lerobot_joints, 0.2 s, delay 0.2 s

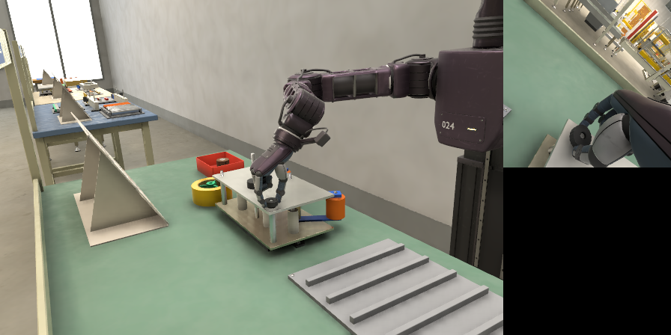R joints 88 31 -90 94 53 -76 73, 593 -78 121, 0 1 -100, 100 -9 0, 11, tips 10 22 104, 17 55 106, 6 37 54, -8 34 49, -18 33 44. Torso joints 656. Base. Camera 967 615 445, -42 -86 -30, -89 46 -7
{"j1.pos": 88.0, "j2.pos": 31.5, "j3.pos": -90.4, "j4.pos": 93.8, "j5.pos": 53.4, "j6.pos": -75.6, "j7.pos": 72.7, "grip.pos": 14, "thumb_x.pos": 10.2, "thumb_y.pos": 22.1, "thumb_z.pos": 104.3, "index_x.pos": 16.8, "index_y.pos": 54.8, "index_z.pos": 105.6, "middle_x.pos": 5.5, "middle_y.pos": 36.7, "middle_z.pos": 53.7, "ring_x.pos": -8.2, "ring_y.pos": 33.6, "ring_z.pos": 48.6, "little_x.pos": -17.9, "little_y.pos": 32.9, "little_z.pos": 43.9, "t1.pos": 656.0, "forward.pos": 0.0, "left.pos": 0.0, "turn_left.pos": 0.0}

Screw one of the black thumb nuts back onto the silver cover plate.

{"j1.pos": 99.3, "j2.pos": 21.4, "j3.pos": -108.0, "j4.pos": 87.3, "j5.pos": 62.8, "j6.pos": -82.0, "j7.pos": 102.2, "grip.pos": 0, "thumb_x.pos": 20.0, "thumb_y.pos": 43.9, "thumb_z.pos": 97.3, "index_x.pos": 16.6, "index_y.pos": 34.3, "index_z.pos": 97.9, "middle_x.pos": 5.5, "middle_y.pos": 37.7, "middle_z.pos": 53.0, "ring_x.pos": -8.2, "ring_y.pos": 34.5, "ring_z.pos": 47.8, "little_x.pos": -17.9, "little_y.pos": 33.9, "little_z.pos": 43.2, "t1.pos": 658.5, "forward.pos": 0.1, "left.pos": 0.1, "turn_left.pos": 0.0}
